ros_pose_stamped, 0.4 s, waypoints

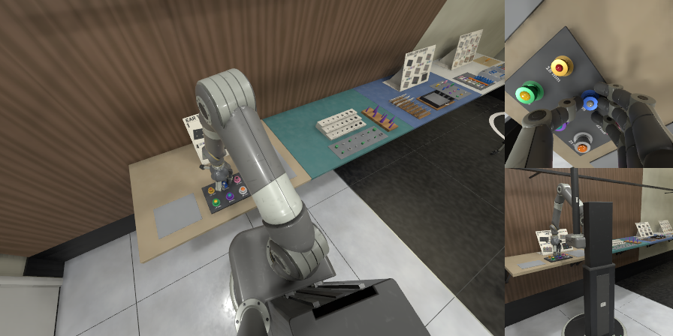R 511 161 44, 0 0 -100, 88 -47 0, 23, tips 0 -22 175, 30 18 176, 0 24 179, -30 16 177. Base. Camera 10 137 871, 55 -16 -82, -28 -96 0
pose: {position: {x: 0.5105, y: 0.1614, z: 0.0443}, orientation: {x: 0.859, y: 0.513, z: 0.000, w: 0.001}}
gripper: {position: 0.0227}
thumb: {thumb_x: 0.0000, thumb_y: -0.0218, thumb_z: 0.1750}
index: {index_x: 0.0303, index_y: 0.0176, index_z: 0.1764}
middle: {middle_x: 0.0000, middle_y: 0.0242, middle_z: 0.1788}
ring: {ring_x: -0.0303, ring_y: 0.0157, ring_z: 0.1768}
base: {forward: 0.0000, left: 0.0000, turn_left: 0.000}

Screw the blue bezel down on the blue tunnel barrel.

pose: {position: {x: 0.5111, y: 0.1633, z: 0.0443}, orientation: {x: 0.998, y: 0.066, z: 0.000, w: 0.000}}
gripper: {position: 0.0068}
thumb: {thumb_x: 0.0000, thumb_y: -0.0192, thumb_z: 0.1740}
index: {index_x: 0.0303, index_y: 0.0190, index_z: 0.1768}
middle: {middle_x: 0.0000, middle_y: 0.0152, middle_z: 0.1767}
ring: {ring_x: -0.0303, ring_y: 0.0168, ring_z: 0.1768}
base: {forward: 0.0000, left: 0.0000, turn_left: 0.001}
